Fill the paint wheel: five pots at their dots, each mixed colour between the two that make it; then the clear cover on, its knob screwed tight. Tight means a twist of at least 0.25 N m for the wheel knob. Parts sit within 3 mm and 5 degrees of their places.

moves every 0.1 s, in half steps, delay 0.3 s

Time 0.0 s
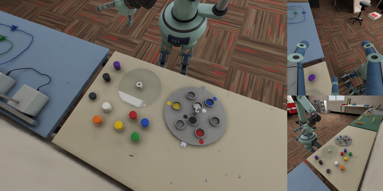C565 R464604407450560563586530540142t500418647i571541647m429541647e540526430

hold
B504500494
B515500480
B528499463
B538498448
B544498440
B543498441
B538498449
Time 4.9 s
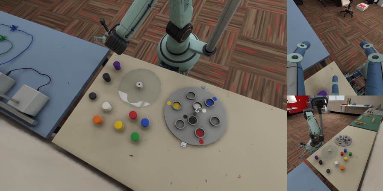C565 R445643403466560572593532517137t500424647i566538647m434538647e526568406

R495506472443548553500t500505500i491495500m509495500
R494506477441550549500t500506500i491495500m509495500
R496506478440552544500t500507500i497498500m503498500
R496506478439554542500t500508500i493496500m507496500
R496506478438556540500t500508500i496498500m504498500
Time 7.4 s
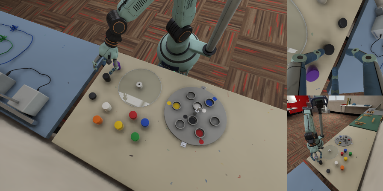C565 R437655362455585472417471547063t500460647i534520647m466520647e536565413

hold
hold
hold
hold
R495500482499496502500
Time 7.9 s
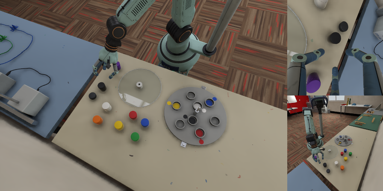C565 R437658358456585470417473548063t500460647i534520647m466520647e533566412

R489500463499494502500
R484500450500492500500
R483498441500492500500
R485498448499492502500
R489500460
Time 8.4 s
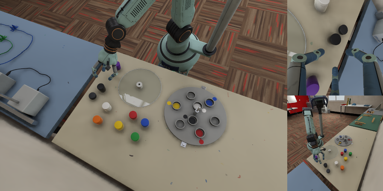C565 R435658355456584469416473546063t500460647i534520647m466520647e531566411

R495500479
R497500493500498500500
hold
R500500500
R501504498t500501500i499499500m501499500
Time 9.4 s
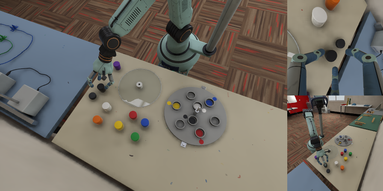C565 R432660342458584467413473541060t500462647i533519647m467519647e524569405

Rt500500501i501501500m499501500
hold
Rt500507499i496497500m504498500
Ri496498500
Rt500506499i496498500
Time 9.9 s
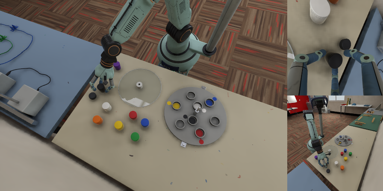C565 R431668342457584466413473542054t500465647i530518646m470517646e520570403

Rt500505500i496498500m504498500
Rt500504500i496498500m504498500
Rt500504500i496497500m504498500
Rt500499500i496497500m499500500
Rt500502499i498498499m503498499
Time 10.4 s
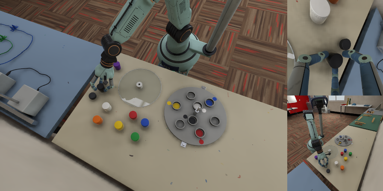C565 R431668342457584466413473542041t500473647i525515646m475515646e520570403

Rt500508497i492495496m509494496
Rt500511496i489494495m513492495
Ri490495496
R503500500i491495497
R515488493500498500500
R532476486500494500500
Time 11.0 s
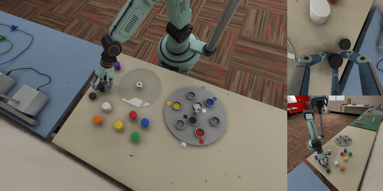C565 R431668342457584466413473542036t500475646i521512645m476514646e520570403

R562472475500488500500
R589470464500482500500
R603470458501480498500m512491495
R607470455500482497500t500511496i490495496m513490494
R607472455501484496500t500512495i488494494m515489493
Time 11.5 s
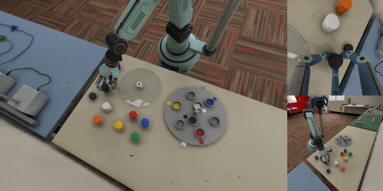C565 R441663337459584464411473537035t500475646i520512646m476514646e525568406

R609472457502484497500t500513495i488493494
R607472455502486497500i488493495m516489493
R608472454503486495500i489494495
R607474455503486495500
R607474455502486497500
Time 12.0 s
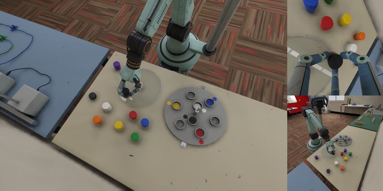C565 R470655326467585459406473522034t500475646i519512645m476514646e535565415

R610474455501486496500
R611474453502486497500m516488493
R608478454502486497500
R608480454502486497500
R610482455502486497500
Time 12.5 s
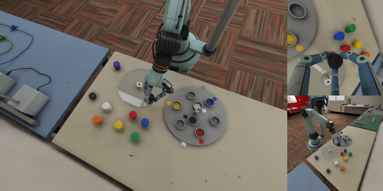C565 R500648314474587457404475510034t500475646i519512645m476514646e534564420

R611486453501484498500
R611498453501482498500
R604514456501484498500i490493496m516488492
R580540466501486498500
R554562479500488497500
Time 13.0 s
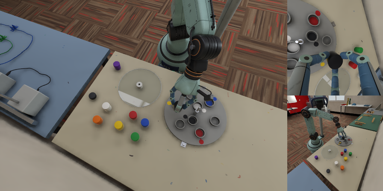C565 R530643301480588456403476496034t500475646i519512645m476514646e532566413

R529568491
R510560497
R503536500
R500510500
Rt499513495i490494496m515487492
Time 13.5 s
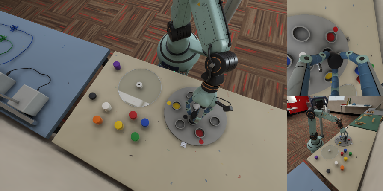C565 R546656295485588455404477487034t500475646i519512645m476514646e534568401

hold
R500500500
R501504498506500499500
R502508497514500498500
R502510494515500496500t499514494i492494496m516487491
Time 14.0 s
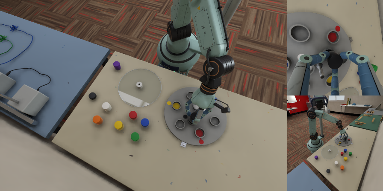C565 R546659295485588455404477487034t500475646i519512645m476513646e535569399

R502510497510500497500
R501510498t499513495
R502510501t499513495m515488492
R500510500
R500510500
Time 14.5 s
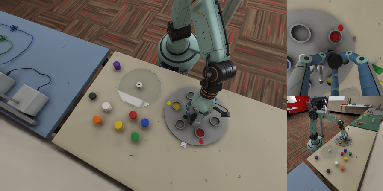C565 R547661294487592463403480485034t500475646i519511645m476513646e535570395

R500512500
R500510500
R500508500t499512495i494495497m513489493
R500506500t500505498i497498499m506495498
Rt500499500i501500500m499500500
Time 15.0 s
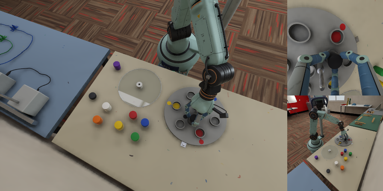C565 R547664294487592463403480485034t500475646i519511645m476513646e536571394

Rt500497500i502501500m498501500
Rt500496500i504502500m496502500
Rt500492500i509505501m493504500
Rm494504500
Rm498502500
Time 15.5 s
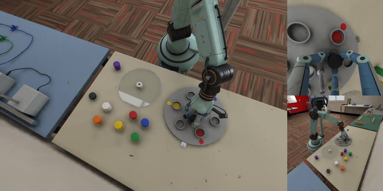C565 R547665294487592463403480485038t500472646i521512645m474514646e536571393

hold
hold
R494470501
R486440502500502500500
R463426508500506500500
R436428511500510500500
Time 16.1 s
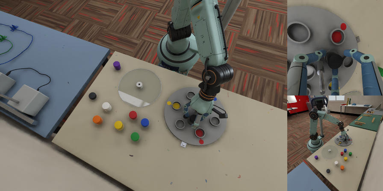C565 R547665294487592463403480485054t500465646i530517646m470518646e536571393

R411446518497514500500
R395468521494514501500t500498500i502501500m499501500
R386488523494512501500
R385500524495510504500t500497500i503502500m497502500
R382508525494510505500m498501500
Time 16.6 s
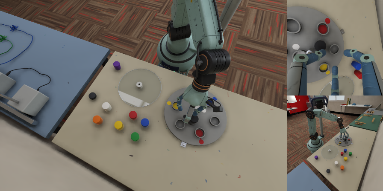C565 R533648297485592463402481492054t500465646i530517646m470517646e533568403

R386512523494510505500t500498500i503502500m497501500
R385518524494510505500m498501500
R383520523494508505500t500499500
R385520524494508505500
R383522523493510507500
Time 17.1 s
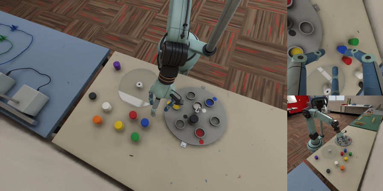C565 R502648303479589459402479503060t500461646i533519646m467519647e532566410

R383522523494510508500
R386522523495512507500
R389522522498514506500
R389520522499516504500
R410514517499516502500
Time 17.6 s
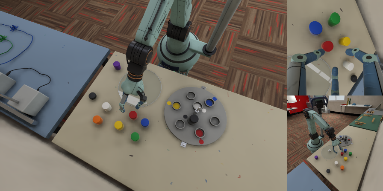C565 R469653310472585456404475512063t500461646i534520646m466520646e529568406

R435508513499512502500
R467504506500506503500
R489502502
hold
hold
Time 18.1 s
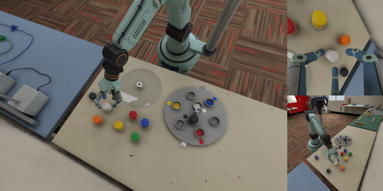C565 R443657315465584459407473525063t500461646i534520646m466520646e521572399

R499522494
R498542489t500504499i495497499m505497499
R497548490t500504500i496498500m504498500
R500542497498502499500i496498499m504497499
R502526501t500508499i490494498m510494498
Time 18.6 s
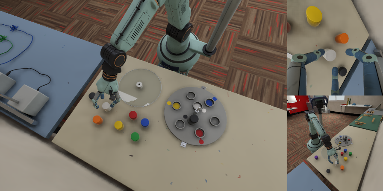C565 R442659315464584459407472525063t500461646i534520646m466520646e519572398

R500508500500500500500t500502500i497498500m503498500
Rt500499500i502501501m498501501
Rt500503501i499499502m502499502
Rt500504501m503499501
Rm504498500
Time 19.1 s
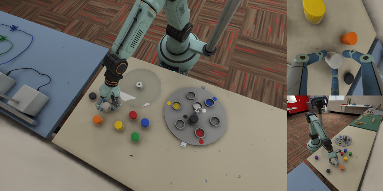C565 R441668314464584459407473526044t500468646i526515645m475514645e517574395

Rt500505500i495497500m505497500
Rt500506500i495497500m505497500
Rt500501500i495497500m501500500
Rt500502499i498499499m503498499
Rt500507497i492496496m509494496
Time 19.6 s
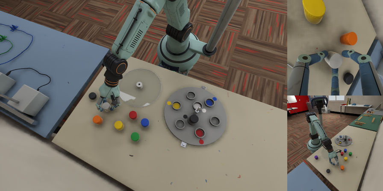C565 R441668314464584459407473526041t500471647i524514647m476514647e517574395

Rt500513495i486493493m515490493
Rt500515494i483491492m518488491
Ri485491493
R503498500i486492494
R514488500500498500500
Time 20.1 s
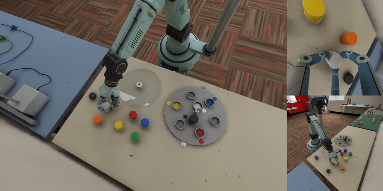C565 R441668314464584459407473526035t500473647i521512646m477514647e517574395

R532476500500494500500
R559466500500490500500
R583460500500486500500
R599458498501482498500
R603460499501478498500i487493494m517487491
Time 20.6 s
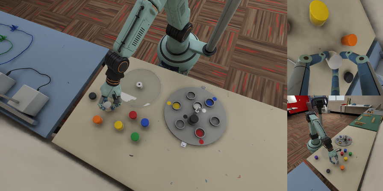C565 R445665314465584459407473524034t500474646i519511646m478514647e519573397

R603460499504474498500
R606458499504470498500
R606460499504468498500
R607460497504464498500
R606460496504464498500
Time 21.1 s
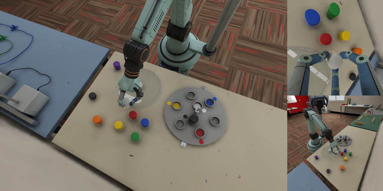C565 R471654313473584454404472507034t500474646i519511645m478514647e531567409

R606462499502464497500m516486491
R609464498502462497500
R607468497504460498500
R607472497504460498500
R610476497504460498500i489493495
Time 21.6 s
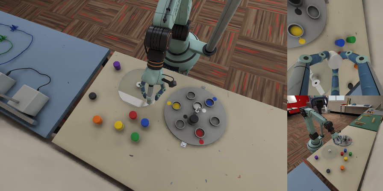C565 R500643313488586450407473475034t500474646i519511645m478513647e536564422

R612486498504458498500
R612498498502458497500
R607520497502462497500
R600544497502468497500
R576570497501476498500
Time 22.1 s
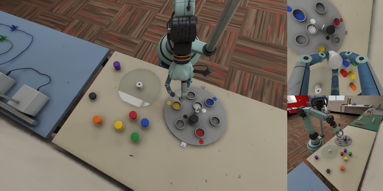C565 R531637313506588452422474443034t500474646i519511645m477513647e533564427

R552586500501484498500
R527580500500492497500
R512562501500496497500
R503534502
R500512500
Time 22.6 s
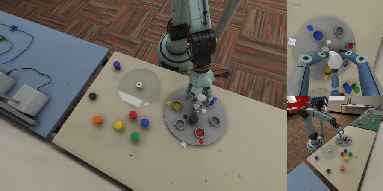C565 R554651312519588457439476424034t500474646i519511645m477513647e531565420

hold
Ri490493496m516486491
R500500500502500501500
R501504498507500505500
R505508496513500506500
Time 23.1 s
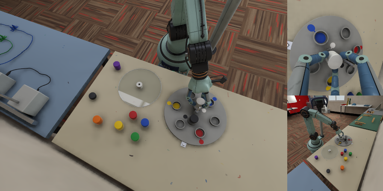C565 R555659312521588457440476423034t500474646i519511645m478513647e531565416

R505510496514500508500
R501510498
R500510500
R500510500
R500510500
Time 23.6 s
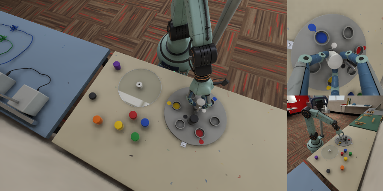C565 R556661312517592464441480421034t500474646i519511646m478513647e532566412

R500510500
R500510500i491494496m516485491
R500510500
R500510500t499513495i492494497m515488492
Rt500506498i496497499m507494497
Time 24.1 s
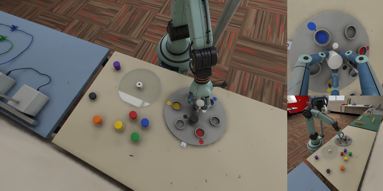C565 R556664312516592465441480421034t500474646i519511646m478513647e532566410

R500502500t500499500i501500500m499500500
Rt500497500i502501500m498501500
Rt500496500i503503500m496502500
Rt500492500i509506500m492504500
Rt500494500
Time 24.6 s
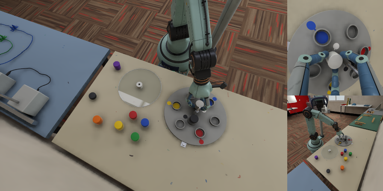C565 R556666312516592465441480421035t500472647i520511646m477513647e532566409

Rt500497500m496502500
hold
hold
R498474499
R496446499
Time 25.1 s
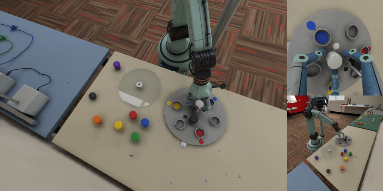C565 R556666312516592465441480421054t500464647i529517646m470517647e532566409

R486426500500504500500
R471424497500512500500i501501500
R441440493497522500500
R416466490496530499500t500498500i502501500m498501500
R402490490493538500500
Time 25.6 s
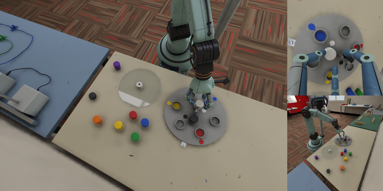C565 R554654312515592464440480423054t500465647i530517646m470517647e531566414

R395506490492544501500t500497500i503502500m497502500
R390514489492544501500i502501500
R392520487492544501500t500498500i502501500m498502500
R392524487490544503500
R392524487489542502500t500499500i501501500
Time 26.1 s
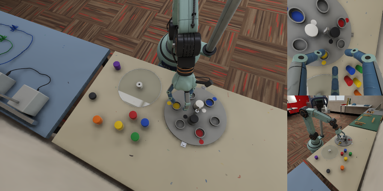C565 R529648309503590456418477448060t500462647i533519646m467519647e532565419

R390524489489540502500m499500500
R393524489490536503500
R393524489495532504500
R398520489496526502500
R416514490499518502500
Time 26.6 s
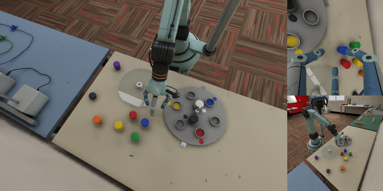C565 R499654305485586450405474485063t500460647i534520646m466520647e533566413

R439510494499512502500
R468506497499508502500
hold
R498500499
hold
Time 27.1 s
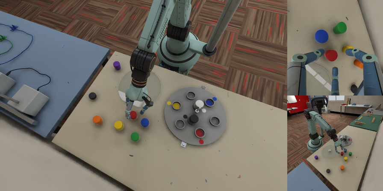C565 R476658303476584452404474503063t500460647i534520646m465520647e528568404

R501504498t500501500m501500500
R499520494t500505499i495497499m505497499
R498538489t500505500i496498500m504498500
R497546490499498502500t500503499m504498499
R500542497t500507498i491495498m509495498
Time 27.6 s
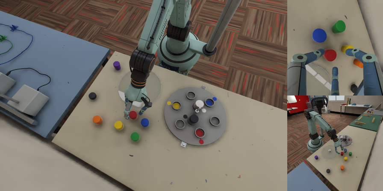C565 R476658303475584452404473504063t500461647i534520646m466520647e528569403

R500526500500500500500t500500501i500499500m500499500
R500508500t500499501m498501501
Rt500497501
Rt500505500i497499501m503498501
Rt500505500i497498501m504498500
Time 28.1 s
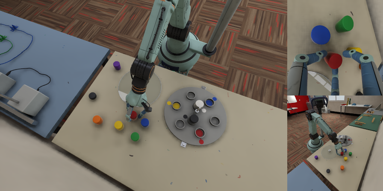C565 R475668301475584452404473503048t500467646i528516646m472516646e525571398

Rt500505500i496498500m505498500
Rt500505500i495497500m505497500
Rt500505500
Rt500502500i496498500m502499500
Rt500499500i495498500m500500499
